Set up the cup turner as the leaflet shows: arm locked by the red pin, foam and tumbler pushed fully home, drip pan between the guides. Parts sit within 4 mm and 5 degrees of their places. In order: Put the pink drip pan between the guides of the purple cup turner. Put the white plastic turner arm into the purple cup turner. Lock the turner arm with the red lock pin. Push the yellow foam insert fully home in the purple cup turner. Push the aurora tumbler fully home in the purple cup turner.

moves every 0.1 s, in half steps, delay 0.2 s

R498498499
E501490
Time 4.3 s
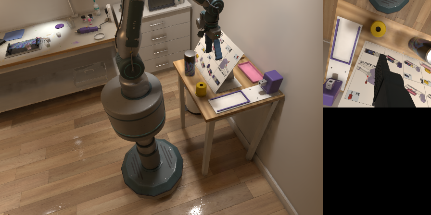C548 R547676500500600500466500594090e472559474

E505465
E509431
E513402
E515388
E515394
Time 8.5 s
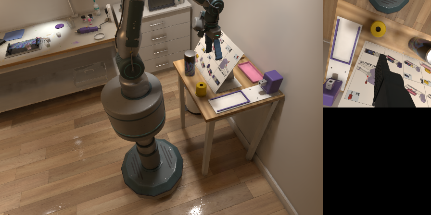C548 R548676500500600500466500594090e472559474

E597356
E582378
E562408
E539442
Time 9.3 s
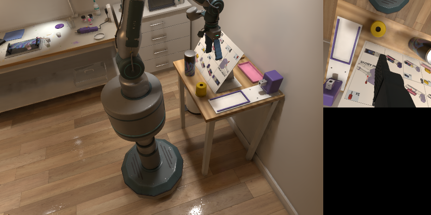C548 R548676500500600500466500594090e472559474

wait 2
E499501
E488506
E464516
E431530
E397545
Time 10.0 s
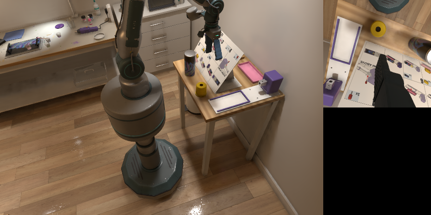C548 R548676500500600500466500594090e472559474

E371557
E355564
E352565
E361561
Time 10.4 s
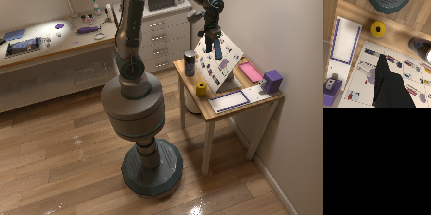C548 R548676500500600500466500594090e472559474

E383552
E414538
hold
hold
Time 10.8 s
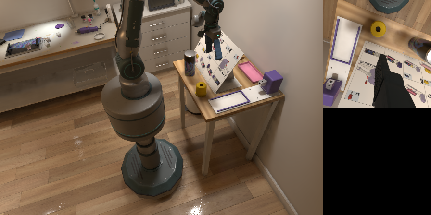C548 R548676500500600500466500594090e472559474

hold
hold
hold
hold
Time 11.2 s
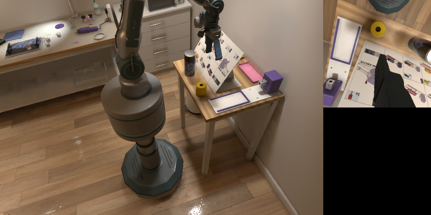C548 R548676500500600500466500594090e472559474

hold
R512494507
R528490516
R549484528
R562480535
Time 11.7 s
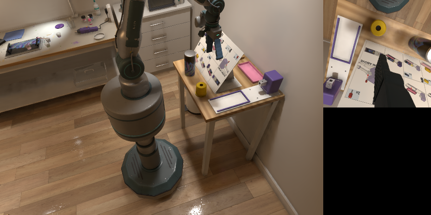C548 R549675501500600500466500594090e473559474

R569476540
R567476539
R567476537
R566476536
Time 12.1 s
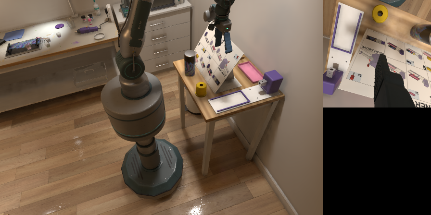C548 R563671508499600500466500594090e482563478

R566476536
R566476536
R566478536
R567478537
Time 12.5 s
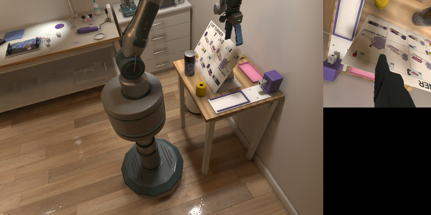C548 R577667516499600500466500594090e493569483

R567478537
R566478534
R554484528
R537490520
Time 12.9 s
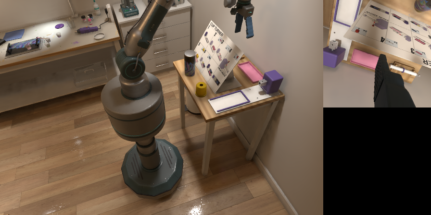C548 R592662524499600500466500594090e504577488

R517494511
hold
hold
hold
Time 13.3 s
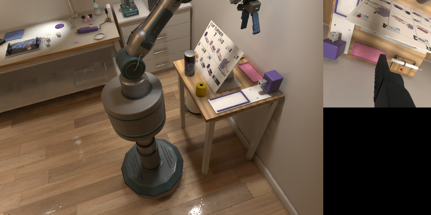C548 R599661528499600500466500594090e511585492

hold
hold
R499496497
R497494497
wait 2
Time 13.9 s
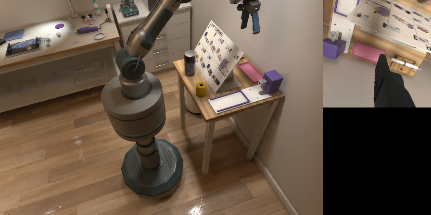C548 R599661528500600500466500594090e511585492

hold
B501501500
B505507500
B513519500
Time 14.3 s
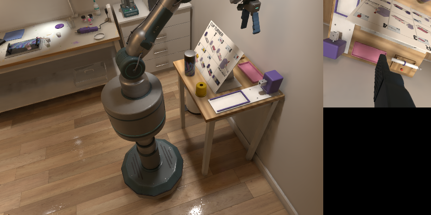C548 R599660528500600500466500594090e511585492

B522531500
B528541500
B532546501
B532546501
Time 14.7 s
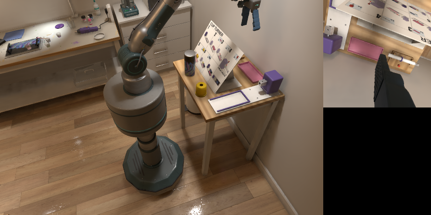C548 R602660538500600500466500594090e514585500

B529540500
B522531500
B513519500
hold
